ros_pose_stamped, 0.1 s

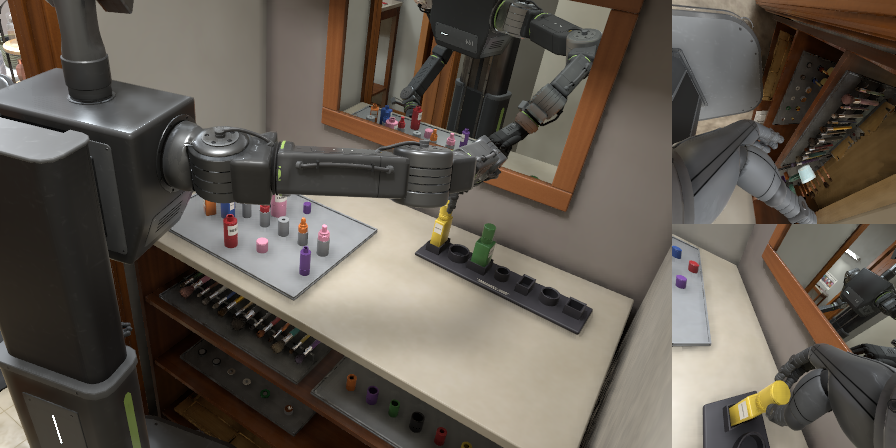R 538 -532 959, 2 3 -100, 93 37 3, 26, tips 12 18 104, 20 57 105, 5 57 105, -8 36 47, -18 35 43. L 147 114 714, 64 -73 22, -5 25 97, 81, tips 13 10 103, 18 -89 104, 3 -90 105, -11 -90 102, -24 -88 86. Base. Camera -605 -594 1621, 80 23 -56, 32 -94 8
right_pose: {position: {x: 0.5382, y: -0.5318, z: 0.9587}, orientation: {x: -0.560, y: -0.828, z: -0.019, w: 0.002}}
right_gripper: {position: 0.0259}
right_thumb: {thumb_x: 0.0122, thumb_y: 0.0183, thumb_z: 0.1041}
right_index: {index_x: 0.0203, index_y: 0.0566, index_z: 0.1054}
right_middle: {middle_x: 0.0045, middle_y: 0.0569, middle_z: 0.1049}
right_ring: {ring_x: -0.0081, ring_y: 0.0359, ring_z: 0.0470}
right_little: {little_x: -0.0182, little_y: 0.0347, little_z: 0.0430}
left_pose: {position: {x: 0.1467, y: 0.1137, z: 0.7140}, orientation: {x: 0.569, y: 0.256, z: 0.229, w: 0.747}}
left_gripper: {position: 0.0806}
left_thumb: {thumb_x: 0.0127, thumb_y: 0.0103, thumb_z: 0.1033}
left_index: {index_x: 0.0177, index_y: -0.0890, index_z: 0.1043}
left_middle: {middle_x: 0.0033, middle_y: -0.0895, middle_z: 0.1053}
left_ring: {ring_x: -0.0105, ring_y: -0.0901, ring_z: 0.1021}
left_little: {little_x: -0.0236, little_y: -0.0879, little_z: 0.0857}
base: {forward: 0.0000, left: 0.0000, turn_left: 0.000}

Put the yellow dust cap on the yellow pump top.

right_pose: {position: {x: 0.5382, y: -0.5317, z: 0.9653}, orientation: {x: -0.560, y: -0.828, z: -0.019, w: 0.002}}
right_gripper: {position: 0.0370}
right_thumb: {thumb_x: 0.0122, thumb_y: 0.0127, thumb_z: 0.1041}
right_index: {index_x: 0.0203, index_y: 0.0641, index_z: 0.1054}
right_middle: {middle_x: 0.0045, middle_y: 0.0634, middle_z: 0.1049}
right_ring: {ring_x: -0.0081, ring_y: 0.0344, ring_z: 0.0490}
right_little: {little_x: -0.0177, little_y: 0.0337, little_z: 0.0445}
left_pose: {position: {x: 0.1464, y: 0.1143, z: 0.7140}, orientation: {x: 0.568, y: 0.256, z: 0.229, w: 0.748}}
